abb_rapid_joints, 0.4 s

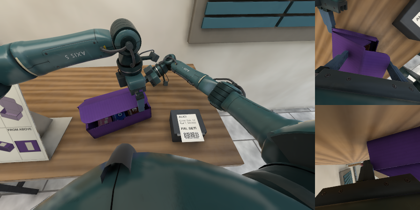R joints 63 18 -55 48 -65 75 -82, 589 -31 842, -8 88 -47, -100 -9 0, 0. L joints 94 12 -85 96 -91 95 5, 426 -17 924, 9 2 -100, -98 -19 -9, 108. Torso joints 305. Base. Head -14 49. Camera 105 -19 1230, 64 -16 -75, -25 -97 0
T_ROB_R: MoveAbsJ [62.7,18.3,-55.4,48.0,-64.5,75.2,-82.1], vmax, fine, tool0;
T_ROB_R: g_MoveTo 0.0;
T_ROB_L: MoveAbsJ [94.1,12.1,-85.3,95.9,-90.8,95.5,4.6], vmax, fine, tool0;
T_ROB_L: g_MoveTo 108.4;
Set_torso [304.7];
Set_base [0.0,0.0,0.0];
Set_head [-14.4,48.8];

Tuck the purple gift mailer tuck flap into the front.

T_ROB_R: MoveAbsJ [62.9,18.0,-55.4,47.4,-64.4,75.5,-82.3], vmax, fine, tool0;
T_ROB_L: MoveAbsJ [94.1,12.5,-88.0,98.8,-96.7,93.4,6.8], vmax, fine, tool0;
T_ROB_L: g_MoveTo 105.4;
Set_base [-0.1,0.2,0.0];
